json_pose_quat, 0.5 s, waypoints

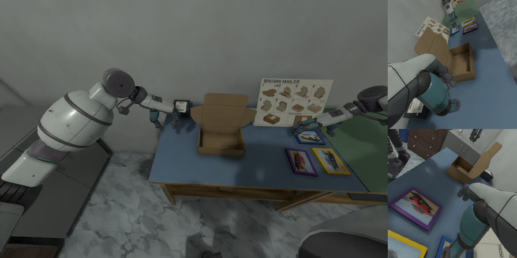R 468 -731 109, 0 2 -100, 30 95 2, 119, tips 21 -38 135, 30 154 136, 6 155 138. L 609 10 215, 1 -1 -100, -10 100 -1, 34, tips 21 -31 153, 30 -85 155, 6 -85 154. Base. Head -13 48. Camera 189 -18 647, 65 -15 -75, -23 -97 0
{"right": {"position": [0.468, -0.731, 0.109], "rotation": [0.002, -0.151, -0.988, -0.009], "gripper": 0.119, "thumb": [0.021, -0.038, 0.135], "index": [0.030, 0.154, 0.136], "middle": [0.006, 0.155, 0.138]}, "left": {"position": [0.609, 0.010, 0.215], "rotation": [0.002, -0.049, 0.999, -0.003], "gripper": 0.034, "thumb": [0.021, -0.031, 0.153], "index": [0.030, -0.085, 0.155], "middle": [0.006, -0.085, 0.154]}, "base": [0.000, 0.000, 0.000], "head": [-0.229, 0.846]}

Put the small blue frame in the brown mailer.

{"right": {"position": [0.514, -0.831, 0.108], "rotation": [0.006, -0.151, -0.988, -0.003], "middle": [0.006, 0.154, 0.138]}, "left": {"position": [0.610, 0.010, 0.215]}, "head": [-0.228, 0.845]}
